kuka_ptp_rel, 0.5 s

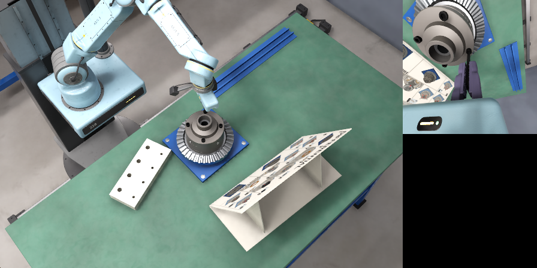R joints -67 40 -64 92 -118 -85 129, 519 236 187, 0 0 -100, -95 32 0, 5. Torso joints 489. Base. Camera 1176 -290 1453, -39 30 -87, 66 75 -4

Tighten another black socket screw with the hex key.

PTP_REL {A1 0.31, A2 -0.19, A3 0.21, A4 -1.26, A5 -0.30, A6 -1.57, A7 0.60}
GRIP(0.0)
